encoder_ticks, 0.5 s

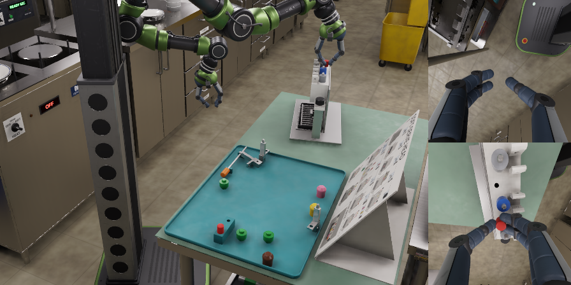R joints -33 43 59 -26 -74 -133, 668 111 1137, -4 3 -100, -97 22 4, 7, tips 0 -13 145, 12 9 146, -12 12 146. L joints 2 -27 109 0 -110 0, 250 228 910, 19 1 -98, -98 -4 -19, 20, tips 0 19 145, 12 -18 147, -12 -18 147. Torso joints 841. Base. Camera 260 -1524 1772, 0 86 -51, 100 0 0
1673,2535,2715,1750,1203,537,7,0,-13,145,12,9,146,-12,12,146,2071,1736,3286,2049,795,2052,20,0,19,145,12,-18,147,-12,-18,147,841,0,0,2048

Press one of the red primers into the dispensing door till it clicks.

1674,2534,2687,1746,1229,549,0,0,-1,140,12,5,144,-12,0,140,2069,1737,3286,2049,794,2054,21,0,19,145,12,-18,147,-12,-18,147,841,0,0,2048
